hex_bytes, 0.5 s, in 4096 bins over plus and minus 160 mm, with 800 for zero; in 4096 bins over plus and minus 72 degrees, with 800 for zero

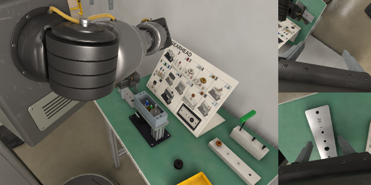R -55 703 750, 0 100 0, 84 0 54, 72. L -178 298 928, 0 100 0, -83 0 55, 110. Base. Camera 1554, 0 68 73, 100 0 0

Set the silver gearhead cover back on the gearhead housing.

7F37FE89580080080058F800800800800800800000800800800
